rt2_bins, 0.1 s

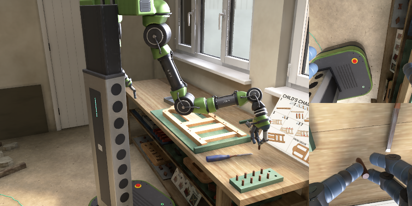R 359 -653 104, 6 7 -100, 31 95 9, 5, tips 0 -5 144, 12 20 147, -12 14 147. L 276 400 115, -1 1 -100, 94 -35 -1, 111, tips 0 65 146, 12 -63 147, -12 -63 147. Base. Camera -853 -1361 774, 59 74 -32, 78 -63 -3

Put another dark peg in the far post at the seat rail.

0 136 143 129 128 128 136 255 128 128 128 128 128 128 128 128 128 128 128 128 128 128 128 31 128 128 128 128 128 128 128 128 128 128 128 128
